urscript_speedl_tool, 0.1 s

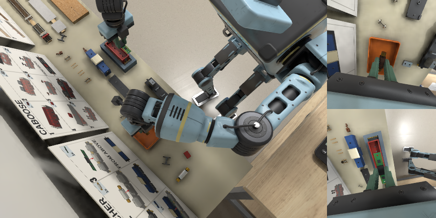R -150 772 534, 0 100 -1, 73 1 68, 17. L -68 840 233, 1 100 -2, 74 0 68, 15. Camera 888, 1 94 34, 100 -1 0

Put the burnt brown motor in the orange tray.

speedl(in_tool([0.000, 0.000, 0.000, 0.00, 0.00, 0.00]), a=5) # right
rq_move(255) # right
speedl(in_tool([-0.001, 0.000, 0.047, 0.00, 0.00, 0.00]), a=5) # left
rq_move(255) # left
